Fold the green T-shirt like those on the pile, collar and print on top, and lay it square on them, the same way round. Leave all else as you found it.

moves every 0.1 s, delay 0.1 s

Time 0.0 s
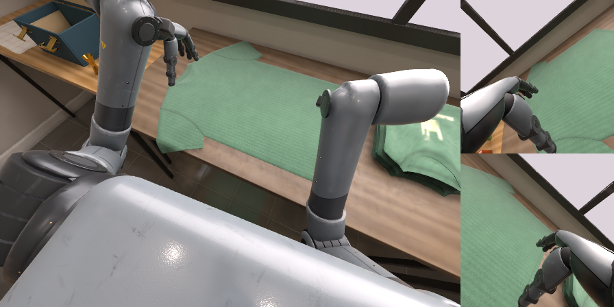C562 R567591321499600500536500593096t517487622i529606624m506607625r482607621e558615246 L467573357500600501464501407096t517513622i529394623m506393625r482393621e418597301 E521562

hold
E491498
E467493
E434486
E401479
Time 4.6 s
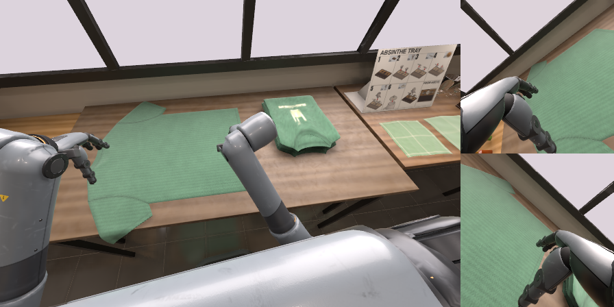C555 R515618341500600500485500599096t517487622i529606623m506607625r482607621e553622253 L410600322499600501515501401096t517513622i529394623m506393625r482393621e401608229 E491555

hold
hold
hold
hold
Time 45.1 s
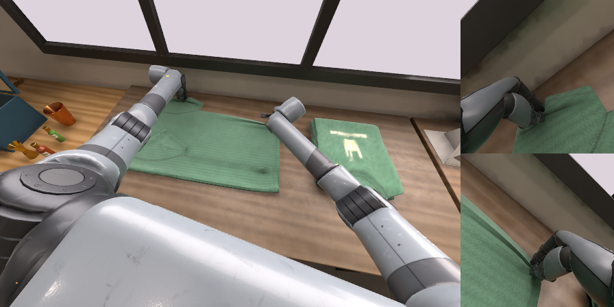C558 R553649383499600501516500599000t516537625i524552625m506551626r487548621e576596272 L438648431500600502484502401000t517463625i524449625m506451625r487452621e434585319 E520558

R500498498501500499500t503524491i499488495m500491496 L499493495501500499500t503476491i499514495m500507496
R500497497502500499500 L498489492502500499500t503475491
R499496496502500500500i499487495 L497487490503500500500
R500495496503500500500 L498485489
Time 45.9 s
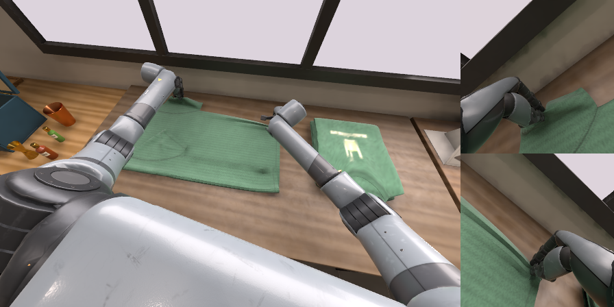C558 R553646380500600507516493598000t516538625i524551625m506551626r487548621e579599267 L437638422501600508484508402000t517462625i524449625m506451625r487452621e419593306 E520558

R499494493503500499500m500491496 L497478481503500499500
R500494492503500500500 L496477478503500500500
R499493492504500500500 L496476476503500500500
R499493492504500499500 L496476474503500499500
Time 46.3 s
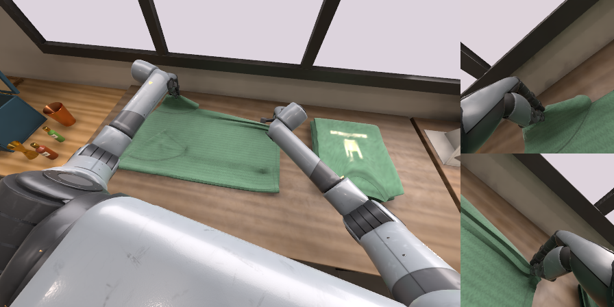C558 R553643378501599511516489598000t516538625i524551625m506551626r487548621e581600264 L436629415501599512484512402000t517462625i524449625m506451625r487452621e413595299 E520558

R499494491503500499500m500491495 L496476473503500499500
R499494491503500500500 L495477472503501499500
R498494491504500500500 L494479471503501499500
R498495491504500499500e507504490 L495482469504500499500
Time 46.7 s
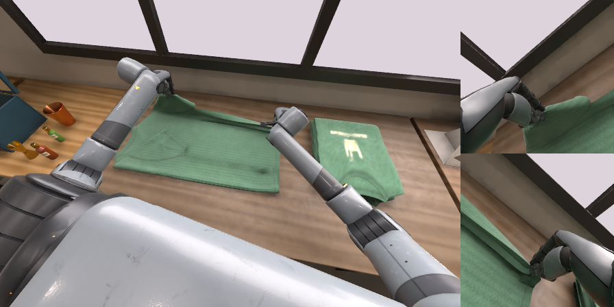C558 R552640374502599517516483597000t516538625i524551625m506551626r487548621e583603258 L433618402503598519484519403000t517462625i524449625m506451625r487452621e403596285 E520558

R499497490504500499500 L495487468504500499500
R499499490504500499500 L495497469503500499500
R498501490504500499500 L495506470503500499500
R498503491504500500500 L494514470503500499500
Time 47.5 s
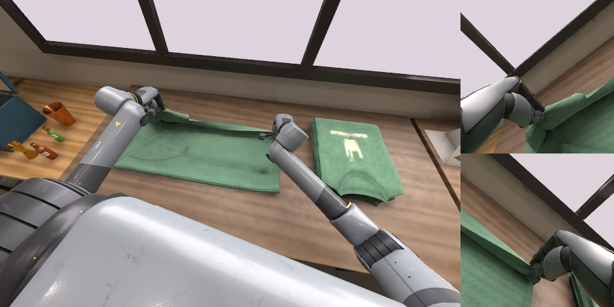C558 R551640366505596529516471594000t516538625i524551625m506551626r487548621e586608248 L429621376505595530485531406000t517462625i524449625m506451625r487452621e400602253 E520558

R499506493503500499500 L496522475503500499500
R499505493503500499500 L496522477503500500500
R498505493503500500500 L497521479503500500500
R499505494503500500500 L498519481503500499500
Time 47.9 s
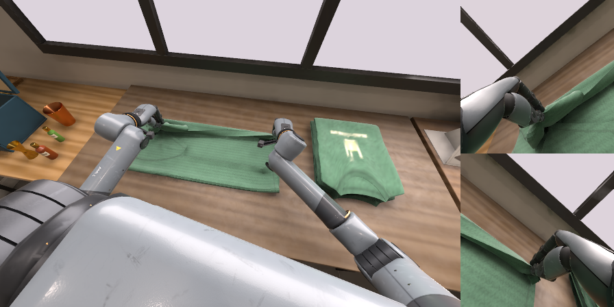C558 R550642363505594534515466593000t516538625i524551625m506551626r487548621e586610244 L427630366505594535485535408000t517462625i524449625m506451625r487452621e404603239 E520558

R499505495503500499500 L498518482503500499500
R499504495503500499500 L497517485503500499500
R499504495503500500500 L498515487503500500500
R500503497503500500500 L498513489502500500500
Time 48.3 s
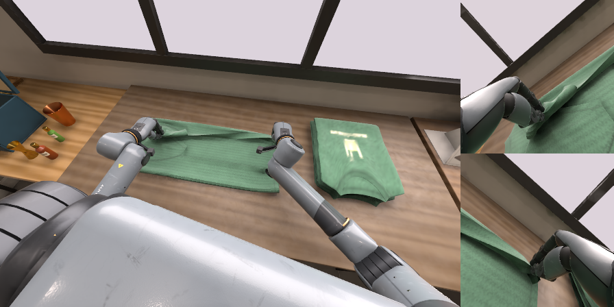C558 R550644361506592538515462591000t516538625i524551625m506551626r487548621e585612240 L426638359506592539485540409000t516462625i524449625m506451625r487452621e408603230 E520558

R500502498502500500500 L498511490502500500500
R500503497502500500500 L499509492502500499500
R500502497502500499500 L499508494502500499500
L499505497
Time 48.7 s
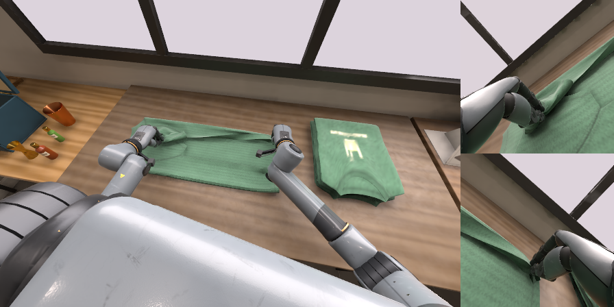C558 R550645360506591541515459590000t516538625i524551625m506551626r487548621e584612238 L425642355507590542486543411000t516462625i524449625m506451625r487452621e410603226 E520558

hold
hold
hold
hold
hold
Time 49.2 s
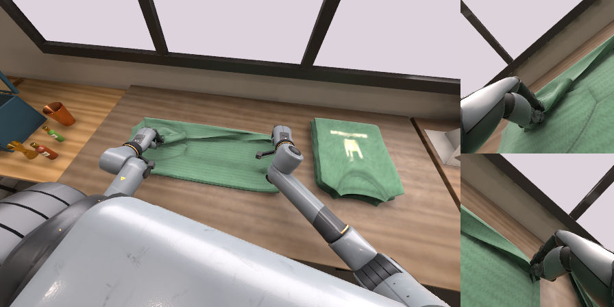C558 R550645360507591541515458590000t516538625i524551625m506551626r487548621e584612238 L425643355507590543486543411000t516462625i524449625m506451625r487452621e410602225 E520558

R500500498 L500500496
R500501496 L499500494
L499500495
hold
hold
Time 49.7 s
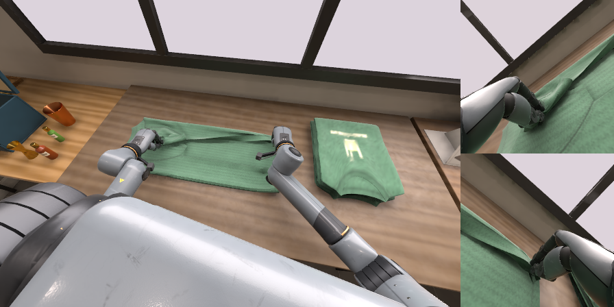C558 R550645359507591541515458590000t516538625i524551625m506551626r487548621e585613237 L425643353507590543486543411000t516462625i524449625m506451625r487452621e410602224 E520558

R500500500
L500499500t503477491
R500498498499500501500t502512495i500498498m500501498r499509502 L500497498499500500500t501489495i500503498m500497499r499491502
R499496497498500501500t500488500i502519502m500516500r498521502 L499496496497500501500t500512499i502480502m500480501r498478502
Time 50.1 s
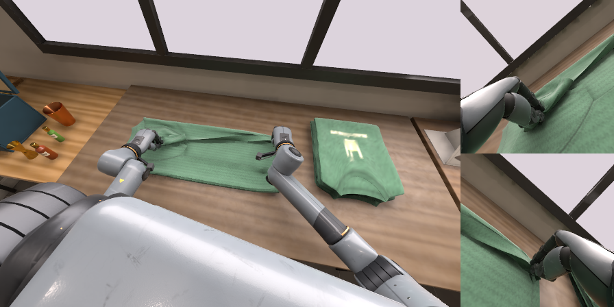C558 R550645359507591541515458590000t516538625i524551625m506551626r487548621e585613237 L425643353507590543486543411000t516462625i524449625m506451625r487452621e410602224 E520558

R499495497497500500500t500472499i503527500m500532499r497535500 L499495496496500501500t500528499i503468500m500468501r497469500
R500494497496500500500t500467499i503529499m500530499r497529499 L499494497496500501500t500532500i503472500m500468500r497471498
R500493497495500501500t500478499i502520498m500518499r498517498 L500493498496500501500t500522500i502481498m500481498
R500493497495500501500i501510499m500508499r499506499e506495506 L500492498495500501500i501493498m500492498
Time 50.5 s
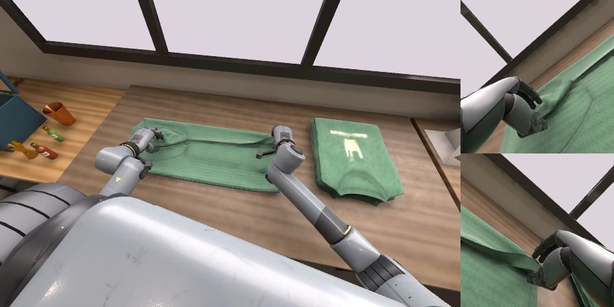C558 R549643358506593537515462591043t517517624i526575626m506577625r485579622e586612237 L424641352506592538485539409044t517483624i526422626m506423626r485423622e408600224 E520558

R499491499494500501500t500498500r500502499 L500491499494500501500t500502500i500497499
R499490501492500501500 L501490501492500501500
R499488503489500502500 L501489505489500501500
R498487504486500502500 L502488508487500502500
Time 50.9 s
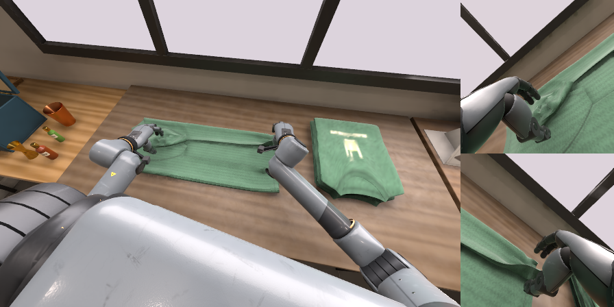C558 R549640357504596529516471594060t517508623i527585625m506585624r484585621e587610241 L424638351504595530485530406060t517492624i527415624m506415624r484415621e403598227 E520558

R497485505485500502500 L504486511485501503500
R497485507485500502500 L506487513485501502500
R496487507485500503500 L506488515485500502500
R497490507485500503500 L506490516485500503500
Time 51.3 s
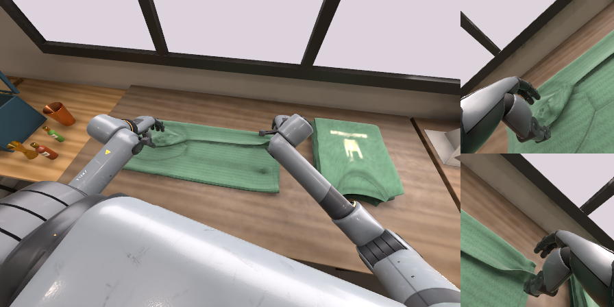C558 R548634358500600505517495598061t517508623i527585625m506585624r484585621e586604255 L426632355501600506483506402060t517492624i527415624m506415624r484415621e393594247 E520558

R498494507485500502500 L506494515485500503500
R499498508485500502500 L505498514485500502500
R499500508485500502500 L505500513485500502500
R499500508486500502500 L506500513486500503500
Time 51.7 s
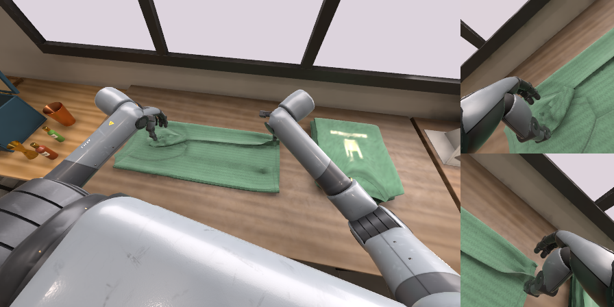C558 R547632360497599485516515597061t517508623i527585625m506585624r484585621e583600263 L428630360498599486484486402060t517492624i527415624m506415624r484415621e391591261 E520558

R500500507487500502500 L506500513487500503500
R500501506488500502500 L506501512489500502500
R500502506490500502500e494483518 L505501511490500501500
R500501505492500501500e498483515 L504501509492500501500
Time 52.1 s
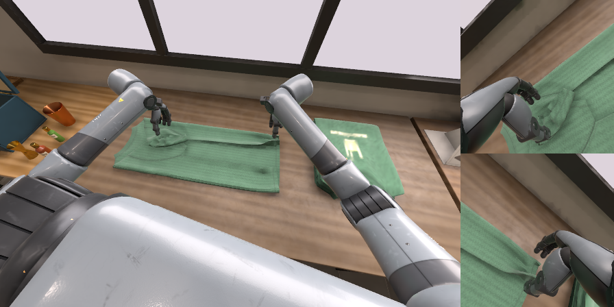C558 R546633363493593463515537592061t517508623i527585625m506585624r484585621e577592274 L431630366494594465485465408060t517492624i527415624m506415624r484415621e394588280 E520558

R500500503496500501500 L502500506495500501500
hold
R500499499500500500500
hold
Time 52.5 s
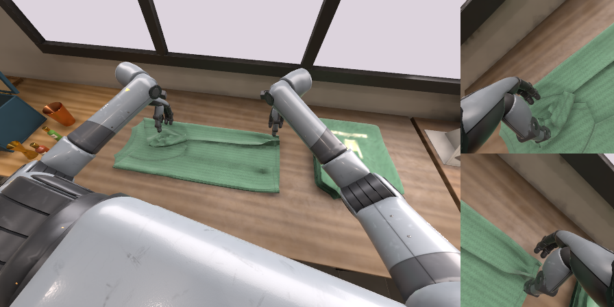C558 R546633364492591458515542589061t517508623i527585625m506585624r484585621e577589277 L432631368493591459485458410060t517492624i527415624m506415624r484415621e395587284 E520558

R500501499 L500501500
R501506497 L499507501
R502511495499500500500 L498514502499500500500
R502513493498500500500 L498516503
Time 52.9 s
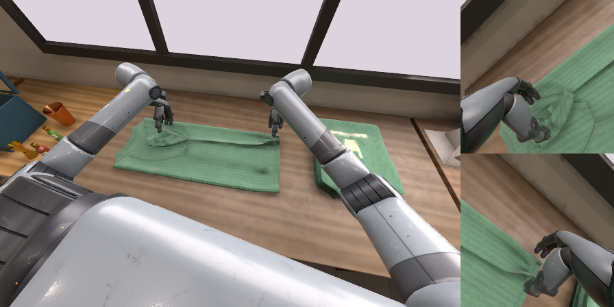C558 R547634363493590458515543589061t517508623i527585625m506585624r484585621e577590276 L431633368493591459485458410060t517492624i527415624m506415624r484415621e396588284 E520558

R501513493498500501500 L497514503499500500500
R500512493 L497513501498500501500
R500510493499500500500 L498511501
R500507493498500500500 L499509501499500500500
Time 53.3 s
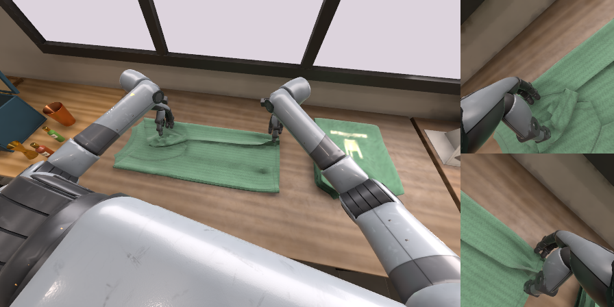C558 R547640360492589456514545588061t517508623i527585625m506585624r484585621e578593273 L430639369492590456485456412060t517492624i527415624m506415624r484415621e397589285 E520558

R500506493 L499506500499500500500
R500505493499500500500 L498503499499500500500
R500503493499500500500 L498502497499500500500
R500501493 L498500493
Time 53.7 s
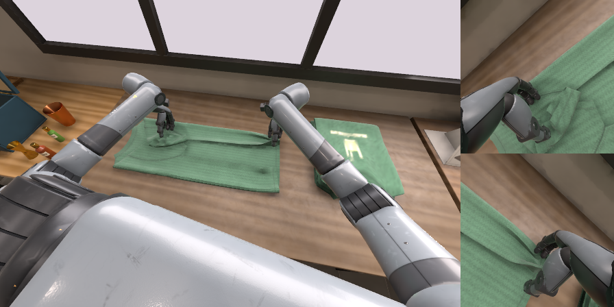C558 R547642357492588454514547587061t517508623i527585625m506585624r484585621e578595272 L429641369492589455485454412060t517492624i527415624m506415624r484415621e397590285 E520558

R499501493 L498499489
R499501493 L498500487
R499500493 L498500485
R499500493 L498500484
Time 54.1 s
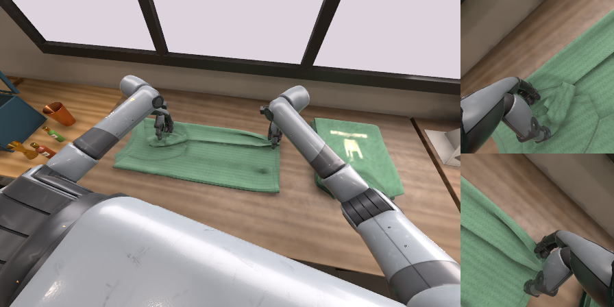C558 R546643354492588454514547587061t517508623i527585625m506585624r484585621e579596270 L429641364492589455485454412060t517492624i527415624m506415624r484415621e395589280 E520558

R499500493 L497500485
R499500493 L497499485e492495488
R499500493 L497498485
R499500492 L497499485
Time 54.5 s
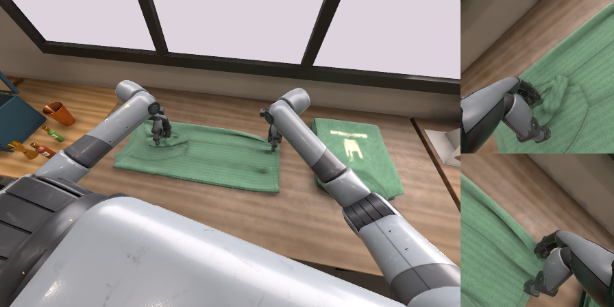C558 R546642351492588454514547587061t517508623i527585625m506585624r484585621e580597268 L427641358492589455486454412060t517492624i527415624m506415624r484415621e392589276 E520558

R499500491 L497499485
R499501492 L497499484
R499500492i500499500 L497499484
R499500492 L496499484
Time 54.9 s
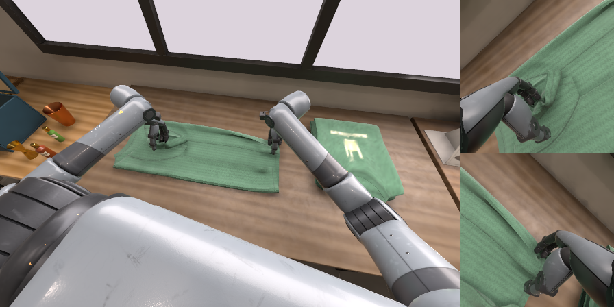C558 R545643348492588454514547587061t517508623i527585625m506585624r484585621e581600265 L426640351492589455485454412060t517492624i527415624m506415624r484415621e389587268 E520558

R498500491 L496500484
R498500491 L496500483
R499500491 L496499483
R499500491 L496499482
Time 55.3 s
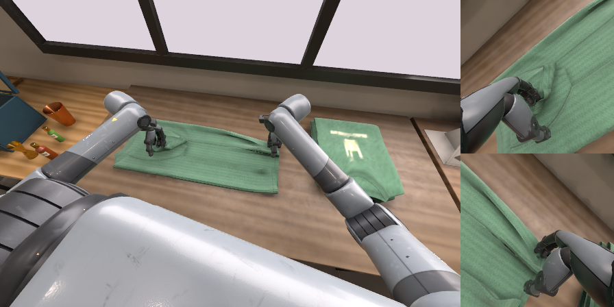C558 R545643344492588454514547587061t517508623i527585625m506585624r484585621e582601262 L424640344492589455485454412060t517492624i527415624m506415624r484415621e388586261 E520558

R498500490 L496500482
R498500489 L496500482
R498500489 L495500482
R498500490 L495500481
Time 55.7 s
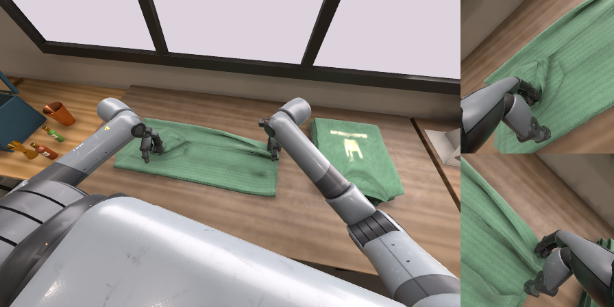C558 R544643340492588454514547587061t517508623i527585625m506585624r484585621e583603259 L423640337492589455485455412060t517492624i527415624m506415624r484415621e387585255 E520558

R498500491 L495500482
R499500491 L496500483
R500499492 L496500485
R500499493500500500500 L497500486
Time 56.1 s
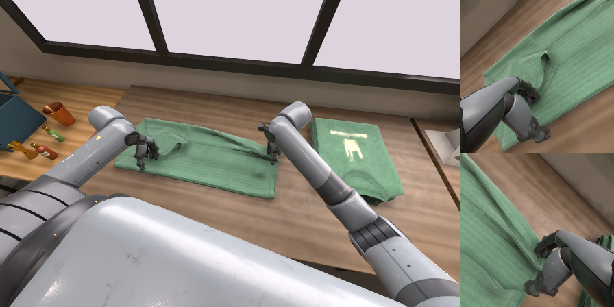C558 R543642336492588454514547587060t517508623i527585625m506585624r484585621e584605256 L420640328492589455485454412060t517492624i527415624m506415624r484415621e386583245 E520558

R499499494501500500500 L497499487
R499497494502500500500 L498499488501500500500
R500493494504500499500 L499498488502500500500
R501490495504500499500e507499494 L501495489503500499500
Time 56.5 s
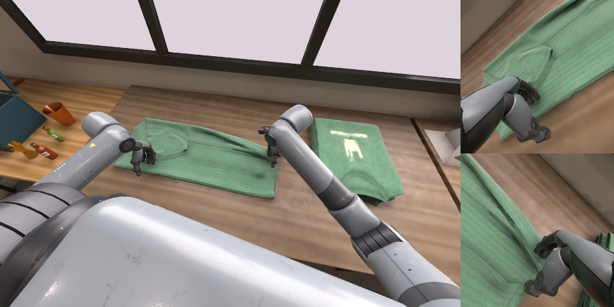C558 R543642333492589456514545588060t517508623i527585625m506585624r484585621e585605254 L419640324492589456485455412060t517492624i527415624m506415624r484415621e387582240 E520558

R500488495504500499500 L501491490505500499500
R500486496504500499500 L502487491505500500500
R500486496504500500500 L502485492505500500500e506500482
R501489498503500500500 L499486496505500500500e524527483
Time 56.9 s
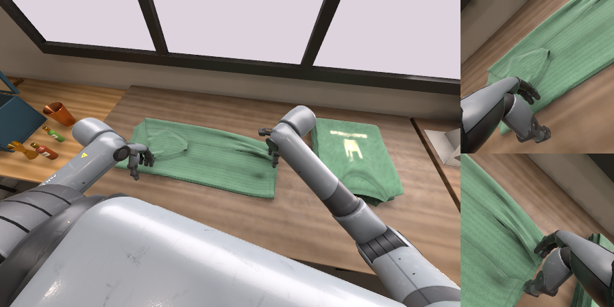C558 R543636331493592462515538591060t517508623i527585625m506585624r484585621e587606251 L420636319493592462485462409060t517492624i527415624m506415624r484415621e389581230 E520558

R501492499 L498490498e545554488
R500494500501500500500 L501493499502500500500e562566499
R500495500501500500500 L496490505504500502500e582571515
R501495499501500500500 L495490504504500502500e604567533
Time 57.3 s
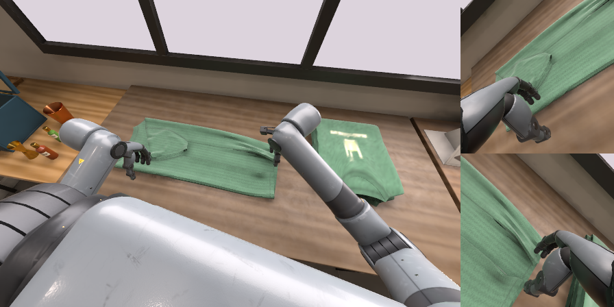C558 R543633331493593465515536592060t517508623i527585625m506585624r484585621e588605251 L419631318493595468485467407060t517492624i527415624m506415624r484415621e415607228 E520558

R501494499501500500500 L507498493498500499500e610548542
L513504490495501498500e573522530
hold
L501500499499501500500
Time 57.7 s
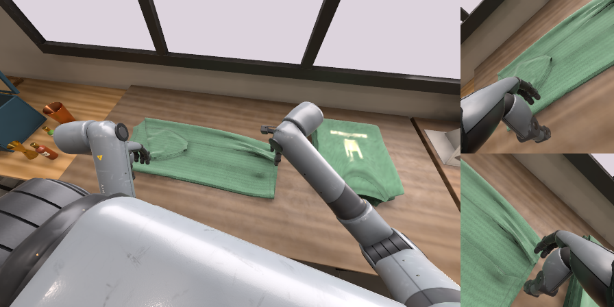C558 R543631331493594466515535593060t517508623i527585625m506585624r484585621e588605250 L420630317494595468485467407060t517492624i527415624m506415624r484415621e445619239 E520558

L499500500
hold
R501500501t500503500i500497500m500497500r500497500 L502500502t500497500i500503500m500503500r500503500
R501500502501498500500t500509500i499492500m500492500r501492500 L507499507501503500500t500495500i499505500m500508500r501509500e493500501
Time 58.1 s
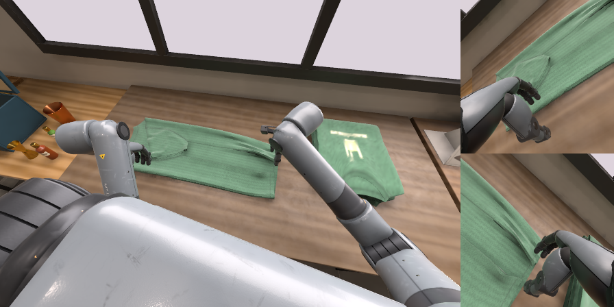C558 R543631331494594466515535593060t517508623i527585625m506585624r484585621e588605251 L421630317494594468485467407060t517492624i527415625m506415624r484415621e446620240 E520558

R500499503502495500500t500503500i500499500m500499500r501494500 L511498513503505499500t500495500i499505500m500510500r501510500e485499499
R500499503502494500500t501509500i500496500m500498500r500495500 L514497516504507498500t500496500i500505500m500505500r500505500e481498499
R501499503502493500500t500502500i500496500m500497500r500497500 L516497517505508498500t500496500i500505500m500504500r500503500e481497500
R502499504502492500500t500504500m500495500r500496500 L519497518506509498500t500496500i500505500e481497501
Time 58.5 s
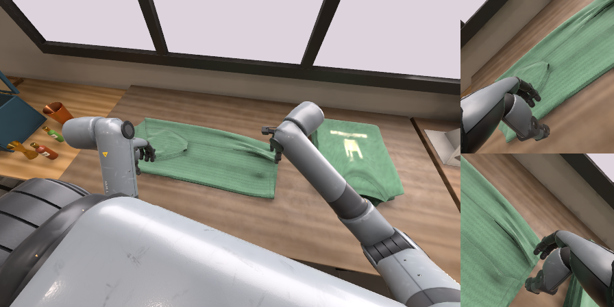C558 R544631332496595468509532594049t517515623i527580625m506581624r485578621e590605251 L426629323493596472476471407048t517487624i526421625m506423624r485423621e438619240 E520558

R501499505502492501500t500502500i500496500m500495500 L521497518506509498500t500496500e481497502
R501499505502491501500t500504500m500499500 L523497515506510498500t500499500i500501500e482496500
R501499504503491501500t501511498i500494499m500498499 L525498512506510498500t501492499i500504500m500503500e482495497
R501499504503491501500t500501500i500498500m500499500 L527498508506511497500t500498500i500501500m500501500e478493497
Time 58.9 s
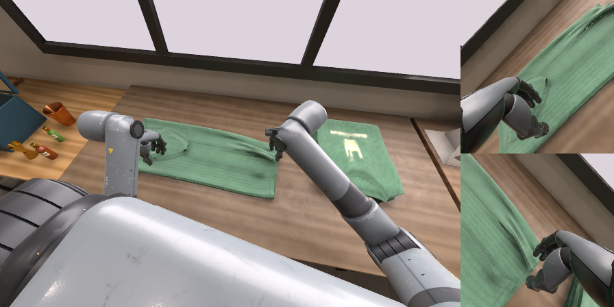C558 R544630334499596470496530595040t517519623i526575625m506577624r485575621e592603251 L435628330492598481462480410041t517483624i526425625m506425624r485425621e430617240 E520558

R501499504503490501500i500501500 L529499504504513497500t500491499i500505500m500502500e486496500
R501499505503489500500m500499501 L532500502503514498500t500502500i500498500m500498500e502501505
R501500506503489501500 L535500502502515498500i500498500e508504507
R501500506503489501500 L538499501502515498500e505503509
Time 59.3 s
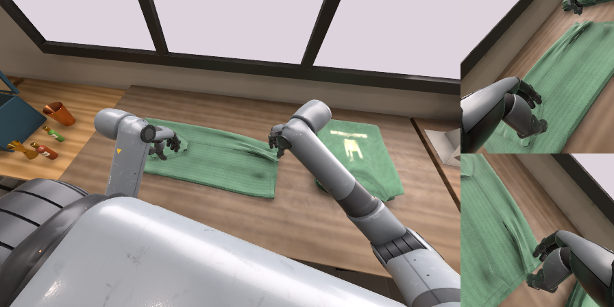C558 R544630337503597475481525595038t517520623i526575625m506575625r485575621e594602251 L448628332492599489445486418034t517478623i526427625m506426624r485425621e428617242 E520558

R501499505503489501500t500499500 L539500500502515498500e503503510
R500499504503488501500 L540500500502516497500
R500499504504488501500 L540500499502516497500
R501500505504488501500 L541500498502516498500
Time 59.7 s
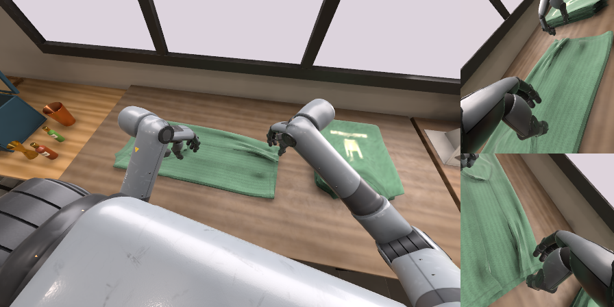C558 R544630339505598480464521591039t517519623i526575625m506575625r485575621e596600251 L466628333493600493427490433039t517481623i526425625m506425624r485425621e429618247 E520558

R501500504503488501500 L541500497502516498500
R500500504503488501500 L540500497502515498500
R500500504503488501500 L539500496501515497500
R500500504503487501500 L538501494500514498500e510503514
